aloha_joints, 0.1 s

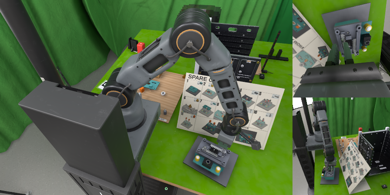R joints 81 39 115 0 26 22, 123 -401 140, 0 0 -100, -97 23 0, 16. Torso joints 592. Base. Camera -363 -300 851, 63 31 -71, 37 -93 -7
[1.416, 0.685, 2.005, 0.007, 0.450, 0.386, 0.17, 0.592, 0.000, 0.000, 0.000]

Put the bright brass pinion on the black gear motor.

[1.334, 0.545, 2.122, 0.007, 0.474, 0.450, 0.34, 0.592, 0.000, 0.000, 0.000]
